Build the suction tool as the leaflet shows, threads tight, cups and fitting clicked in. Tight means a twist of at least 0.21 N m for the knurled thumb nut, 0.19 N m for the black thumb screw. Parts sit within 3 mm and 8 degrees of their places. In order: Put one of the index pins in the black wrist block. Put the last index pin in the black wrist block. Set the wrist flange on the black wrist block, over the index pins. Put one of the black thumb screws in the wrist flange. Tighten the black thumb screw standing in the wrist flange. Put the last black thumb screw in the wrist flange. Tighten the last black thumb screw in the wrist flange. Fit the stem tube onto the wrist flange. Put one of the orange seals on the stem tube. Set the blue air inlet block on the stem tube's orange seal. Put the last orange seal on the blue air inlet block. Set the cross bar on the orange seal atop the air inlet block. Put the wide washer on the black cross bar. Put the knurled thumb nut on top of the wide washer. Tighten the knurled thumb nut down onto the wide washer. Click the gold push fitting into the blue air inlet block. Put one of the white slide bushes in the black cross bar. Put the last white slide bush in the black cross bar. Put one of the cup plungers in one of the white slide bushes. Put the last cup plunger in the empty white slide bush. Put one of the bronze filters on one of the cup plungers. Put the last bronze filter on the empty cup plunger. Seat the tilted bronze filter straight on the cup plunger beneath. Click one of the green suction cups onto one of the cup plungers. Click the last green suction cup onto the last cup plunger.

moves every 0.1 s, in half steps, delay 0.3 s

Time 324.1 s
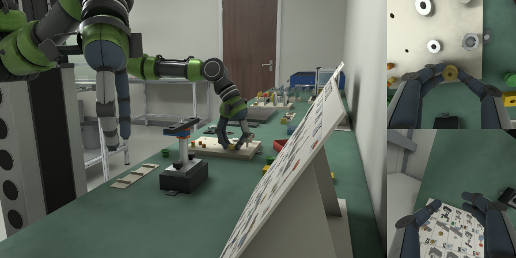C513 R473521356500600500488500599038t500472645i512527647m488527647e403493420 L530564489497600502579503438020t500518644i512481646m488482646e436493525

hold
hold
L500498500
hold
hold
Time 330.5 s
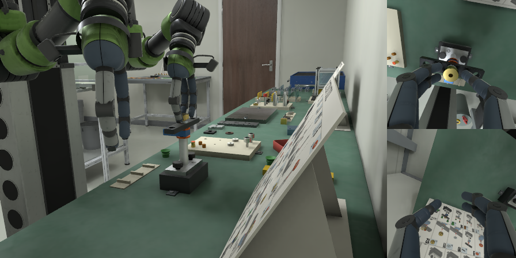C513 R473521356500600500488500599038t500472645i512527647m488527647e403493420 L494529437499600506478506403037t500528645i512474646m488473646e448493518

L498498501499500498500t500496500i500504500m500504500
L497498503500546500500m500499500
L497498503500594500500t500498499i500501499m500502499
L496500501500632500500t500494497i500505498m500506498
L496500501498652501500t500491497i500507498m500508498
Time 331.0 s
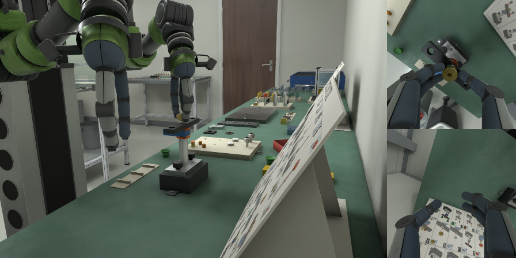C513 R473521356500600500488500599038t500472645i512527647m488527647e403493420 L494529436499600503526504404026t500522645i512479646m488478646e445493522

L496500501498658501500t500490496i500507498m500507498
L498498501498652501500t500493498i500505499m500505499
L499498503499612503500t500498500i500501500m500501500
L499498503499558503500t500501500i500498500m500499500
L501498502499480503500t500503500i500497500m500497500
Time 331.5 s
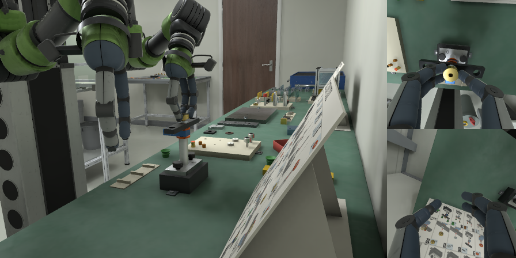C513 R473521356500600500488500599038t500472645i512527647m488527647e403493420 L493529437502600504449505414021t500520644i512483645m488481645e449493516

L501498502501414502500t500504500i500496500m500496500
L501498502500370500500i500496500
L499500503500350500500
L499498503499342498500t500501500i500497500m500498500
L501498502497348499500t500498501i500502501m500502501
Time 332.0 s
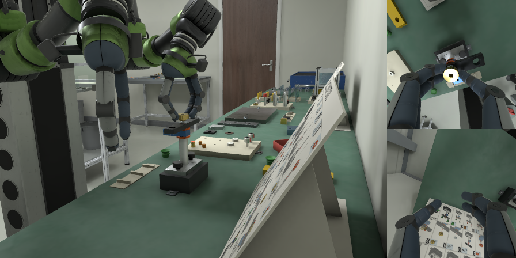C513 R473521356500600500488500599038t500472645i512527647m488527647e403493420 L493529436503600502426504432027t500523644i512480646m488478646e452493513

L502498499495390497500m500503501
L501498497495436497500t500497501
Lt500499500i500500501m500501500
L498498501499500498500t500496499i500503499m500503499
L496498501500546500500t500491497i500507498m500508498
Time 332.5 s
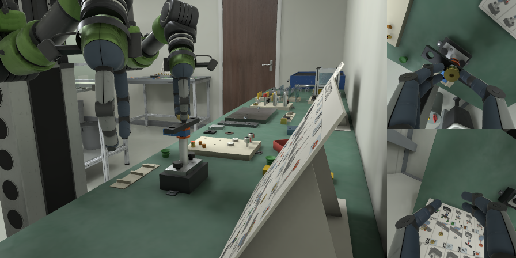C513 R472521356500600500488500599038t500472645i512527647m488527647e403493420 L494529437499600505516505401028t500523645i512478646m488478646e445493522

L496498501500594500500t500486495i500512496m500512496
L496498501500632500500t500489496i500508497m500510497
L496496501498650501500t500491497i500506498m500508498
L496496501498658501500t500489496i500506498
L497496503498654501500t500491497i500505498m500507498
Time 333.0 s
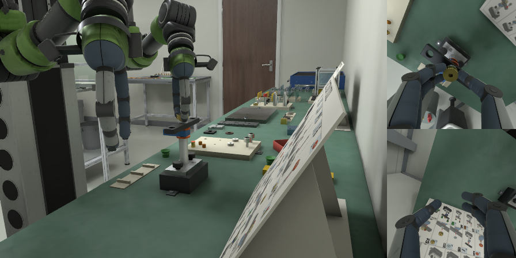C513 R473521356500600500488500599038t500472645i512527647m488527647e403493420 L494529437500600504508504400021t500519644i512483646m488481646e445493521

L497496505499614503500t500497499i500502499m500502499
L499496504499558503500t500501500i500499500m500499500
L501498504501480502500t500502500i500498500m500498500
L501498502501414502500t500503500i500497500m500497500
L501500502500370500500t500503500i500495500m500496500
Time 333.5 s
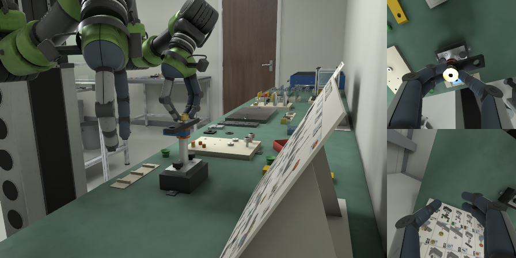C513 R473521356500600500488500599038t500472645i512527647m488527647e403493420 L493529437504600502421504439021t500520644i512483646m488481646e453493512

L498500501500350500500t500505500i500494500m500495500
L500498500497344499500t500505501i500494501
L499498498497348499500t500497501i500503501m500504500
L501496497495390497500t500496501i500503501m500504501
L499496498497436497500t500495500i500504500m500504500
